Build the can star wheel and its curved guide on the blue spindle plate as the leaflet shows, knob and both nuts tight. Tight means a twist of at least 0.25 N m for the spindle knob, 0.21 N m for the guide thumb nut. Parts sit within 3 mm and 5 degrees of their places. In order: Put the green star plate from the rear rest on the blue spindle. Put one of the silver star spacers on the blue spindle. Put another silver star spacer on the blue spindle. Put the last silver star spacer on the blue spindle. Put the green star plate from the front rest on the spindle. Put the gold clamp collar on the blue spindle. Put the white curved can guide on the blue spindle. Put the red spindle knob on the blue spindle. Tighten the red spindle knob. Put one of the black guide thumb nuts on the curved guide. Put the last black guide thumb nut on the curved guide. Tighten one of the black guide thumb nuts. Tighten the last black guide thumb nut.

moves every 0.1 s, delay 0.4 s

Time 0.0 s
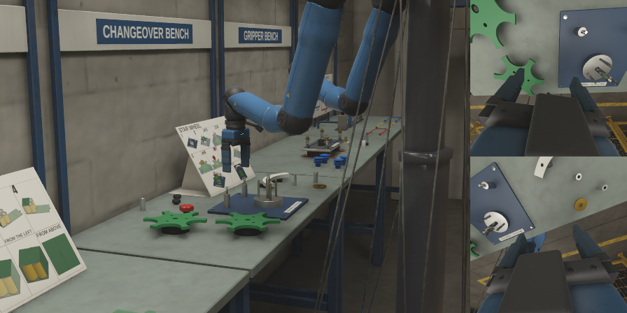C509 R560577854500600500558500582094e600543790 L500595764500600500558500582094e542545697

hold
B502498498
B507493494
B513486488
B519479483
L500501505 B524473478
B527469475
B529468473
B529468473
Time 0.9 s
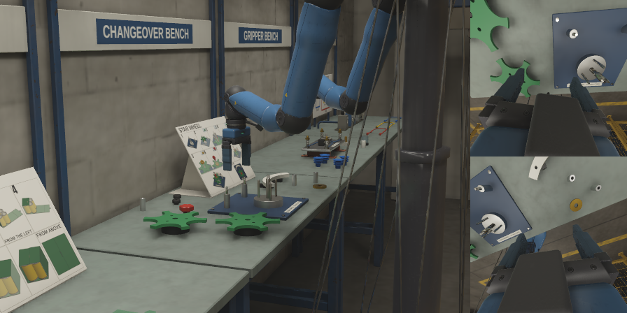C509 R563576860500600501560499580094e601543794 L501594772500600501560499580094e541545702

B528469474
B525471476
B522476479
B517481484
B511488490
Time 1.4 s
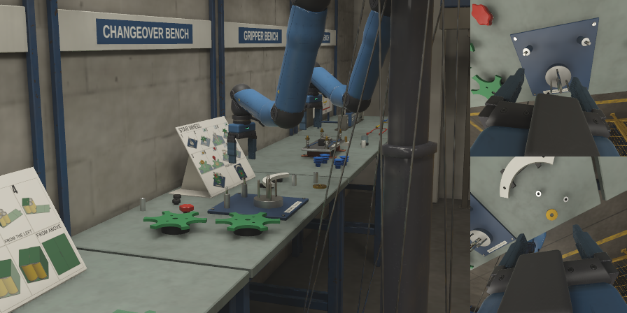C509 R577578889500600500568500574094e608543817 L506595807500600500567500574094e539545731

B505495496
hold
hold
hold
hold
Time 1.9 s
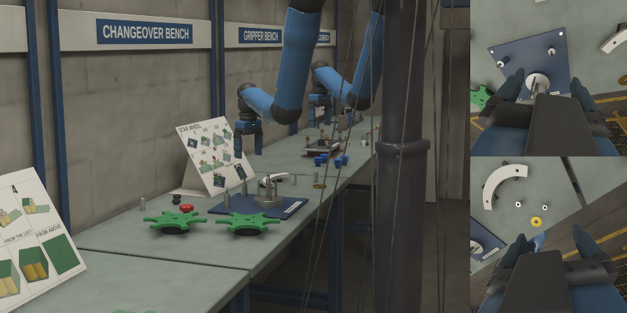C509 R587578905500600499572501569094e615543832 L512595828500600499572501570094e540545752

hold
hold
R500504500e500504500 L500504500e500504500
R500511498e500512500 L500512498e500512500
R500518498e500519500 L500519498e500519500
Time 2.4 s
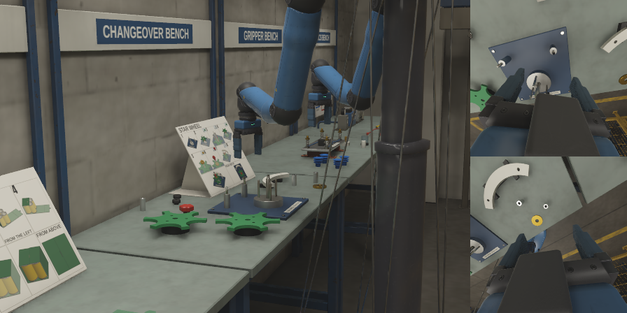C509 R587577903500600500572500569094e615543832 L511595826500600500572500570094e540545752

R500522499e500521500 L500523499e500521500
R500523501e500521499 L500523501e500520500
R500520501e500520500 L500519501e500520500
R500512501e499516501 L500511501e500516501
hold
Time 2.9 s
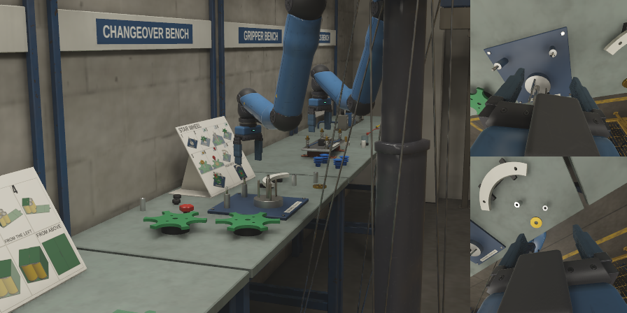C509 R587582903500600500572500569094e615547832 L512600826500600500572500570094e540550752

L500499499
hold
hold
hold
R500506500500500500496 L496501496
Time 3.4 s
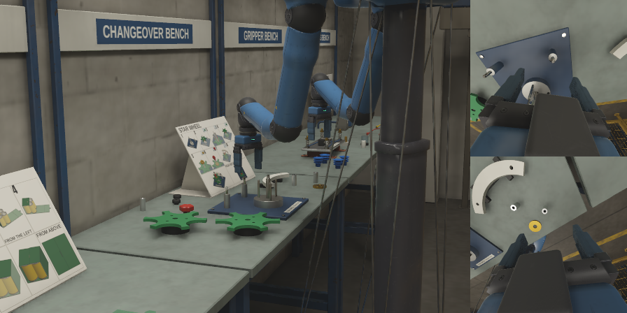C509 R587591904500600500572500569094e615556833 L511608827500600500572500570094e540559752

R499512500500500500484 L491501490500501500496
R497523499 L483502481500503500500
R495533499500499500476 L476503473500504500491
R495541499 L471504468500504500500
R495544499500499500486 L467504465500505500496
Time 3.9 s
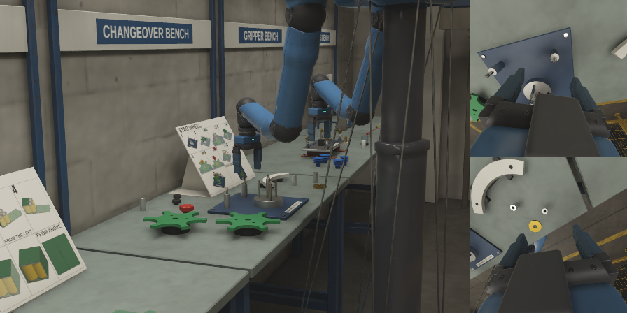C509 R587593904500600500572500569093e615556832 L510608825500600500572500569094e540559752

R495543499 L466504463500505500500
R495537500501500500496 L466504463499505500496
R497526500 L466504464499505501500
R498515499 L466504463500505501496
R499506499 L466504463500504500500
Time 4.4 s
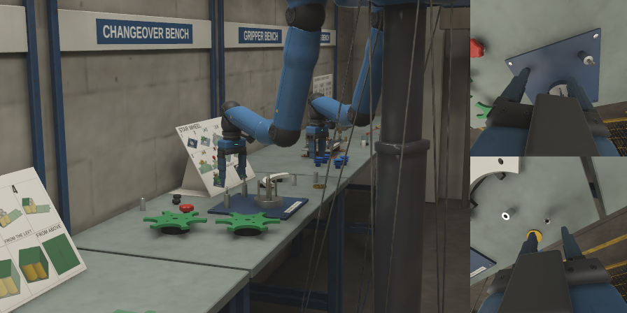C509 R584613903500600499571500570050e615557830 L495610809501600500578499563081e538561743

L466504463499504500495
L466505463499505501500
L466505464500505501496
L465504464500505501500
L466504464499505501494
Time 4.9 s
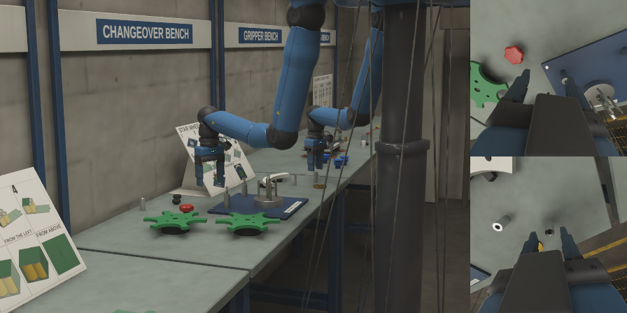C509 R583624903500600500571500570046e614557830 L476612788501600500583499556068e536562736

L466506464499506500500
L467508465500506500497
R500500500 L470512468500505501500
L475514474499504501500
L485514484499503501500
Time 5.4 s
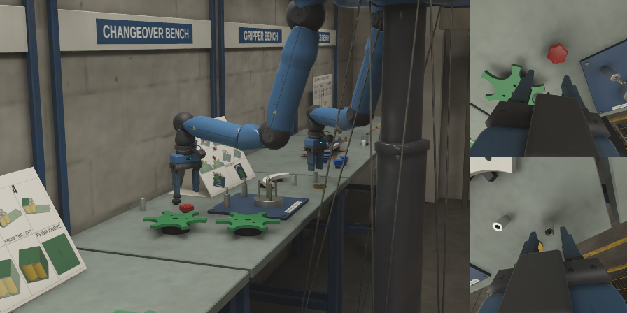C509 R583624903500600500571500570046e614557830 L457615768500600500588500547058e529561733

L493511493
L499506498
L500501500500500500500
hold
hold
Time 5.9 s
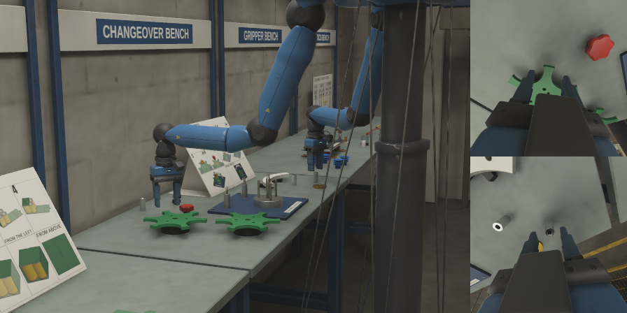C509 R583624903500600500571500570046e614557830 L444623754500600500592500540055e520558731

R501505500500499500500 L500503500
R501512500 L501508501
R501520500 L501513502
R501525500 L501516501
R500521500 L500513501
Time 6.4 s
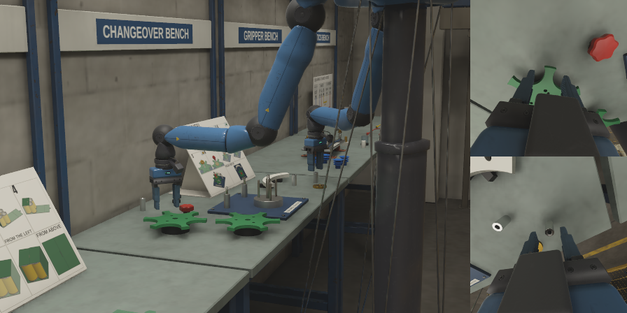C509 R583624903500600500571500571046e614557830 L443624754500600500592500540055e519558731

R500513500 L500509500
R500506500
L500501499
hold
R500500500500500500460 L500500500500501500460
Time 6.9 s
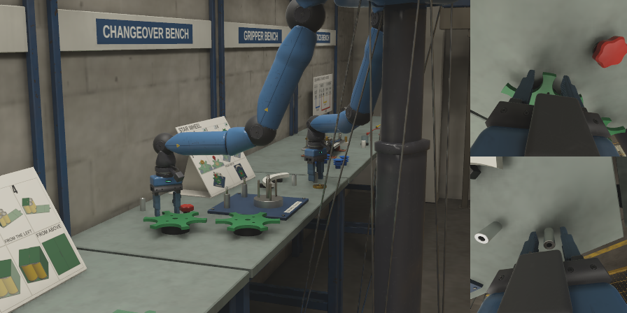C509 R583635903500600500570500571046e614556832 L443631754500600500592500540055e519558732

R500500500500500500460 L500500500500501500460
R500500500500500500460 L500500500500500500460
L501499500500500500460
L501499500500500500467
R500499500500500501465
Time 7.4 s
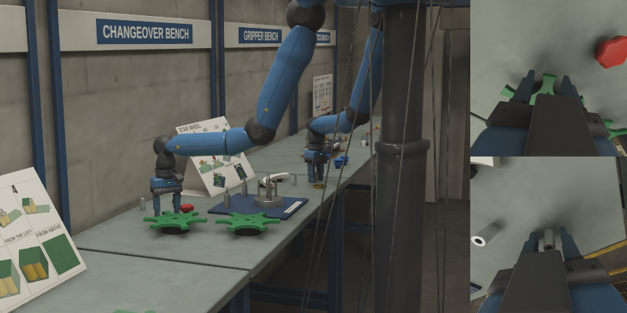C509 R583636903500600500570500571046e613556832 L443631754500600500592500539054e518558732

hold
hold
hold
hold
hold
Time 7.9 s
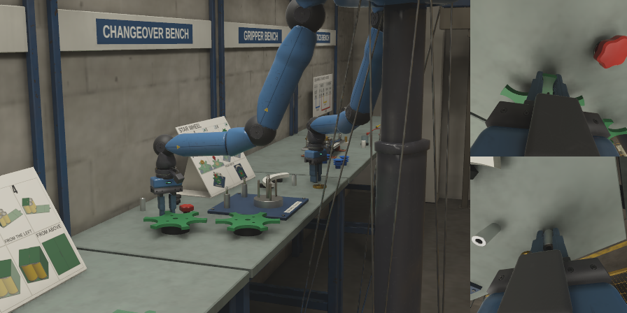C509 R583636903500600500570500571019e614556832 L444631754500600500592500539024e519558732

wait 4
L500499499
hold
hold
hold
L500495500
L500490500
L500483500
L501477500
L500472500
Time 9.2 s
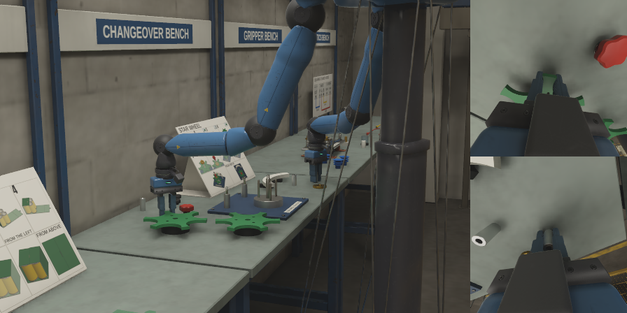C509 R583636903500600500570500571018e614556832 L443631754500600500592500539024e519558731

L500472500
L500479500
L500487500
L500494500
hold
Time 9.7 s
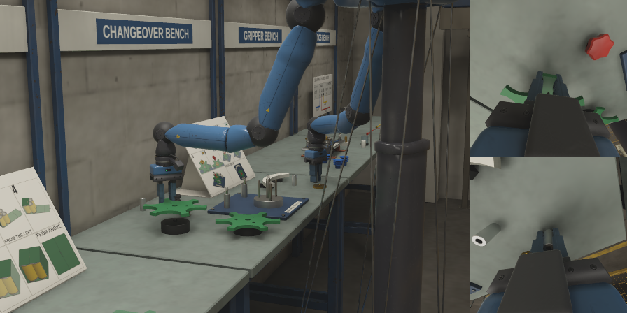C509 R583636903500600500570500571018e614556832 L443619754500600500592500539024e520558731

hold
L504498503499499500500
L510497507499497500500
L518495514500494500500
R501500500 L525494520500492500500
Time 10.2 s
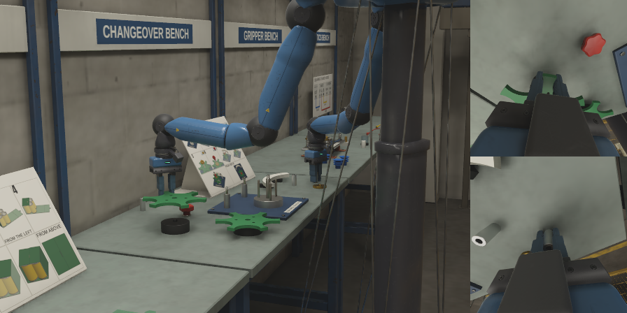C509 R583636903500600500570500571018e614556832 L443615754500600500592500539024e520558731

L531492526500490500500
L536492530500489500500
L538492531500488499500
L537491531500488499500
L537491531500488499500
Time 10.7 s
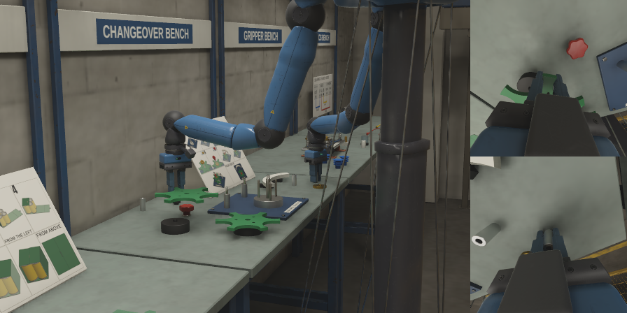C509 R583636903500600500570500571018e614556832 L453613762500600500587500549024e525560732

L538492531500488499500
L538492531500489499500
L538491531500489499500
L537491532500488499500
L537492532500487500500
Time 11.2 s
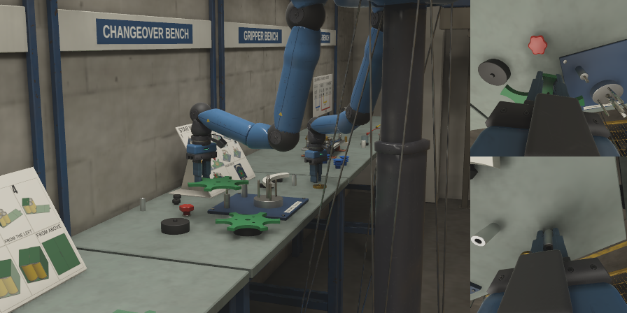C509 R584636903500600500570500571018e614556832 L471608777500600500575501566024e536563732

L537494531500485500500
L536496530500485499500
L532499528500488499500
L526503523500491499500
L517507514501494499500
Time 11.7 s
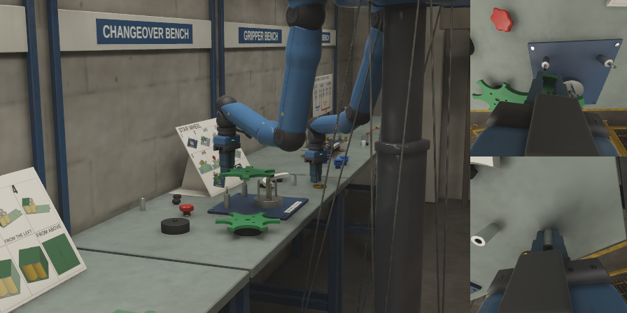C509 R584636903500600500570500571018e614556832 L494604797499600499555501584024e541563734

L508508507501496499500
L503505502
hold
hold
hold
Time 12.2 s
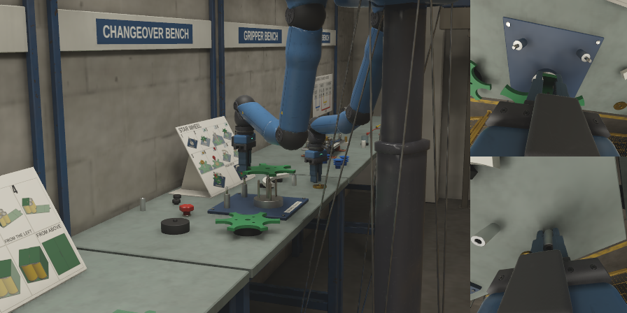C509 R584636903499600500570500571018e614556832 L508606808500600500538501592024e543563738

L500501501
L500505501
L500510500
L500514500
L500513500
L500509500
